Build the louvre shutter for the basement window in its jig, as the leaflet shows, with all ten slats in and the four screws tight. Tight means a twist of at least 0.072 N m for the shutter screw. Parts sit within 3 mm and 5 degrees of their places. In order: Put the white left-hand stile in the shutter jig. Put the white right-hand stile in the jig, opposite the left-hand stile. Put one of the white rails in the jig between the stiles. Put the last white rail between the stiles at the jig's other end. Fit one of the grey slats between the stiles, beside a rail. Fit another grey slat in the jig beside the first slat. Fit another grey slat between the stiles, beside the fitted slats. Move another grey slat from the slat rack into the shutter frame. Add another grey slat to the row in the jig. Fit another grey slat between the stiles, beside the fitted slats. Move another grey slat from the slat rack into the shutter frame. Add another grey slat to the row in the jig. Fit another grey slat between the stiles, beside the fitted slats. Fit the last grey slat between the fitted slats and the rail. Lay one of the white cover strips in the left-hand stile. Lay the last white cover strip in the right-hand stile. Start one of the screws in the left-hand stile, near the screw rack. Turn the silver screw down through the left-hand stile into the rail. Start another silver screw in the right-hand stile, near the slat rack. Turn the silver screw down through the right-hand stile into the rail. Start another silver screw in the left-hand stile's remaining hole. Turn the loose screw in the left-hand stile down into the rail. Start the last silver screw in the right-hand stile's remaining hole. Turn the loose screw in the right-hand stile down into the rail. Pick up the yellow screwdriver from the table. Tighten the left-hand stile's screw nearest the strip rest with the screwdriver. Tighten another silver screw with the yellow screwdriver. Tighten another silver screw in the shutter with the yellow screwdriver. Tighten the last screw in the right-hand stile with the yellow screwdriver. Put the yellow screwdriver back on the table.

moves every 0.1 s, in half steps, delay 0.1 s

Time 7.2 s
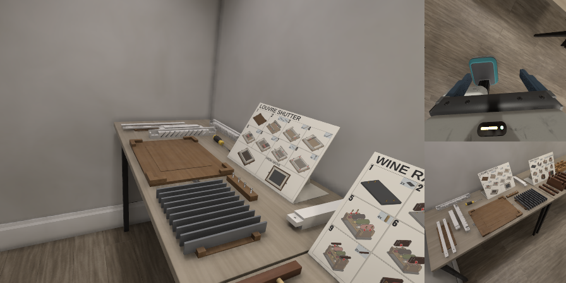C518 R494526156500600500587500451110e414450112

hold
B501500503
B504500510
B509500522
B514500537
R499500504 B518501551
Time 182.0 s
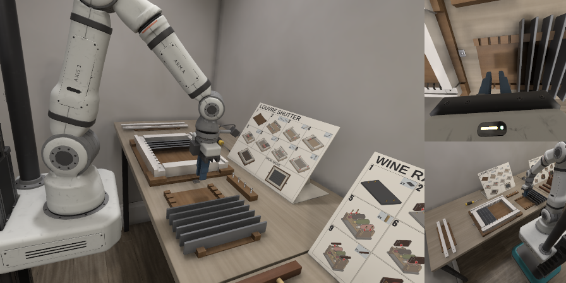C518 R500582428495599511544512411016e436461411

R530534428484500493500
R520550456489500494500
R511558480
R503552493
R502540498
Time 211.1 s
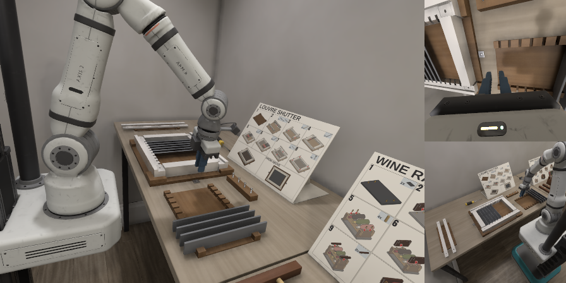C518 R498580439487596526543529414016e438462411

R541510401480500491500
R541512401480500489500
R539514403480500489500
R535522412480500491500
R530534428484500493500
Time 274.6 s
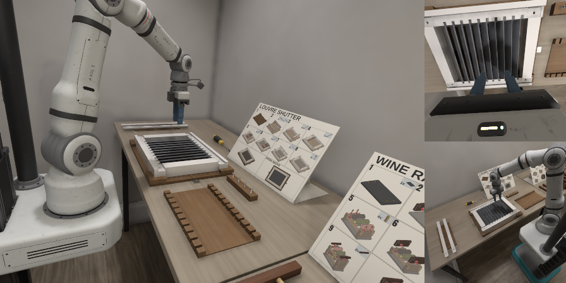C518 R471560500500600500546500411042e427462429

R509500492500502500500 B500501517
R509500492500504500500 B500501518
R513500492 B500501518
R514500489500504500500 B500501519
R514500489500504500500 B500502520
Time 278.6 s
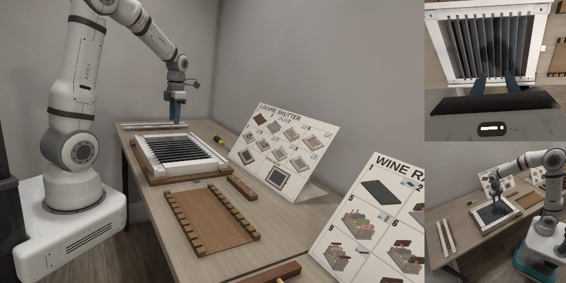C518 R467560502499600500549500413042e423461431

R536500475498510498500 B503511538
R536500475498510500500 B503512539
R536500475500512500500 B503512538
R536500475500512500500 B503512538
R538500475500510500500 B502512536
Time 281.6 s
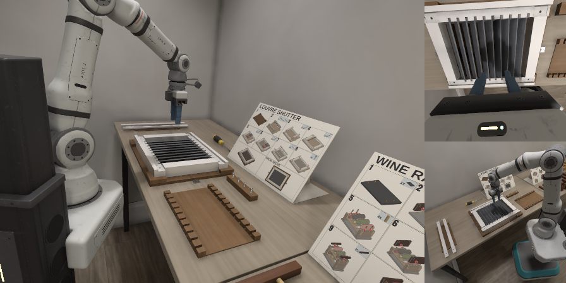C518 R468560503499600500548500412042e419461435

R529500479500508498500 B498520533
R531500480500508498500 B498520532
R533500478500510500500 B498521531
R531500478498510500500 B497521531
R531500478498508500500 B497521531
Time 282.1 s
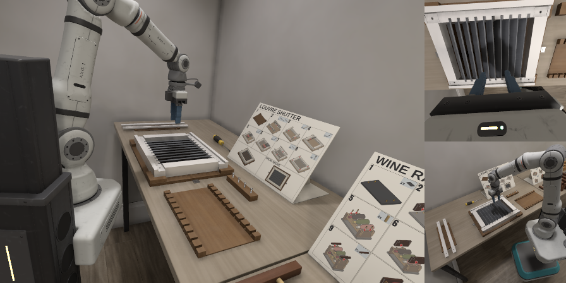C518 R468559503500600500548500412042e418461436

R529500479500508500500 B497522532
R525500481500508500500 B497522531
R527500481500508498500 B497522529
R529500481500508498500 B497522528
R529500481500510500500 B497523526
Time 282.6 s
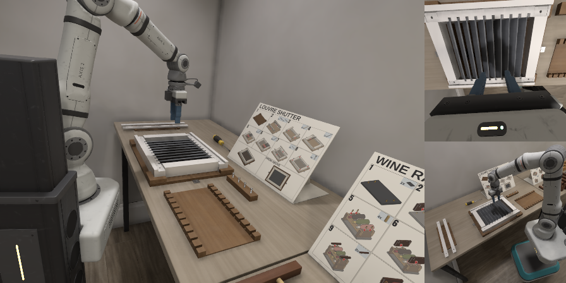C518 R468559503500600500548500413042e418462437

R529500479500508500500 B497523527
R525500481500508500500 B496523526
R525500483500508500500 B496523525
R525500483500508500500 B496523525
R523500484500506500500 B496523524
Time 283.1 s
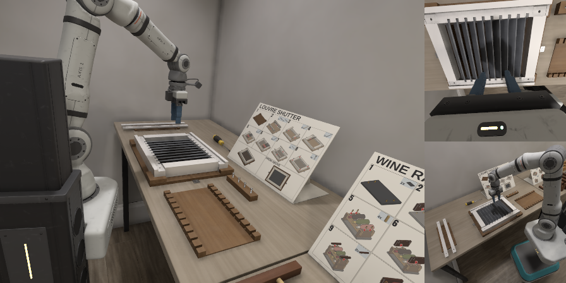C518 R469559503500600500547500412042e417462437

R521500484500506500500 B496524524
R521500484500506500500 B496524524
R522500486500506498500 B496524523
R522500486500506498500 B496524521
R522500486500506500500 B496524520
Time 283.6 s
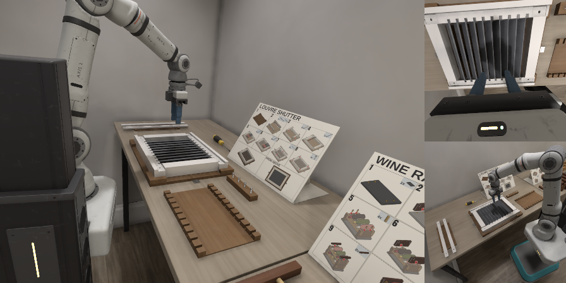C518 R469560503500600500547500412042e417462437

R520500486500506500500 B496524519
R521500484500506500500 B496524518
R518500487500506500500 B495524518
R516500489 B495524518
R514500489500504500500 B496525520
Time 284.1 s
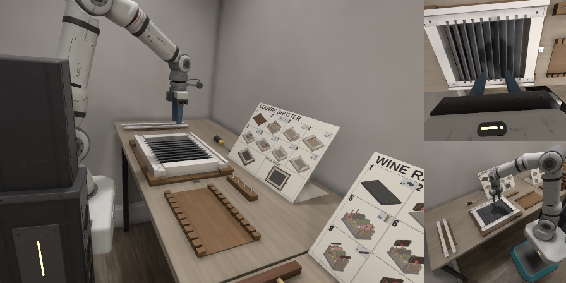C518 R470560502500600500546500411042e417462437

R511500492 B496525519
R513500492500504500500 B496525517
R516500489500504500500 B496525517
R513500492500504500500 B497525515
R511500492500504500500 B497525515
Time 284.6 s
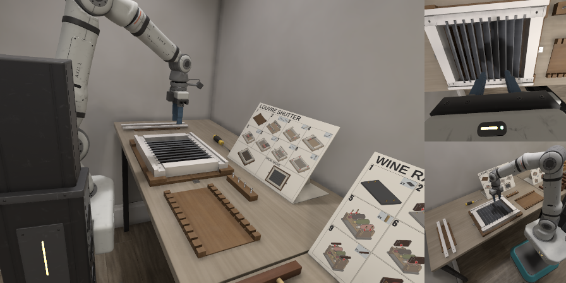C518 R470560501500600500547500412042e417462437

R511498492500504500500 B497525513
R511500492 B497525512
R511500492500502500500 B497525512
R509500494 B498525511
R507500495500502500500 B498525510
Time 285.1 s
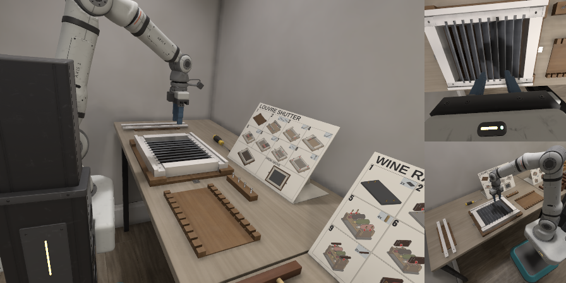C518 R470560501500600500546500411042e417462437

R507500495 B498525508
R507500495500504500500
R506500497 B498526506
R506500497
hold
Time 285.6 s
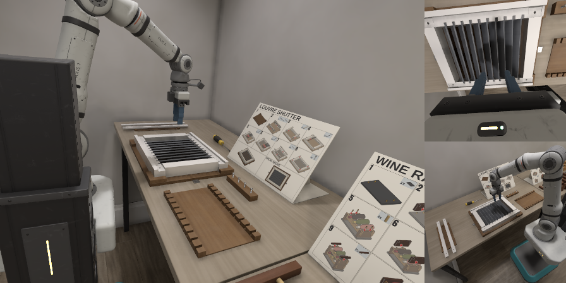C518 R471560501499600500545500411042e417462437

hold
R502498500
hold
hold
hold
B502500500
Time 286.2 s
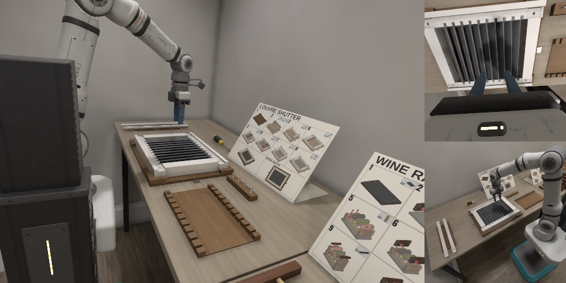C518 R472559500500600500545500411042e417462437

B508500501
B515500502
B523500505
B532500502
B539499502
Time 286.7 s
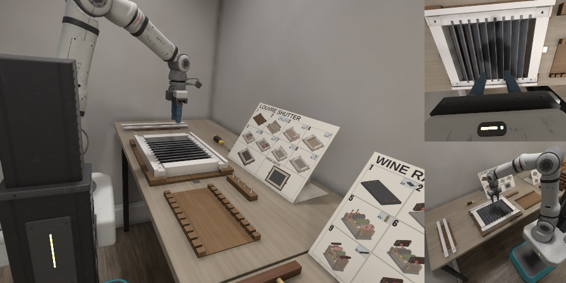C518 R468559507499600500547500412042e414462443

B545499503
B550499506
B554499508
B556499510
B555499512
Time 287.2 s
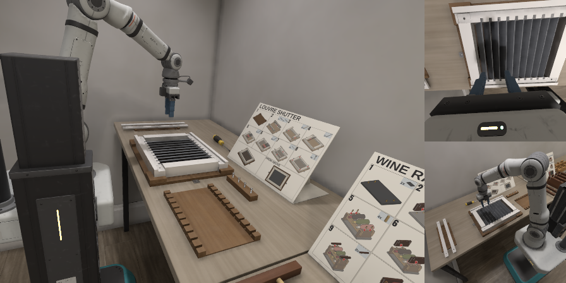C518 R456559530500600500548500412042e403462465

B554499513
B551500513
B546500512
B540500510
B534500507
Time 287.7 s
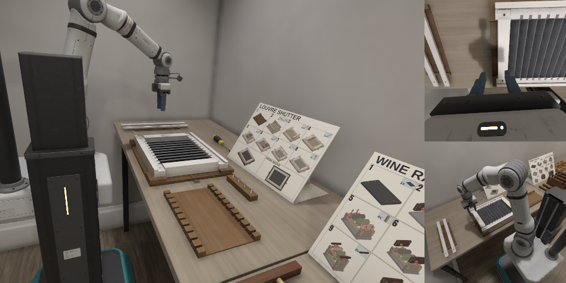C518 R442560556500600500551500414042e391462489

B526500506
B517500504
hold
hold
hold
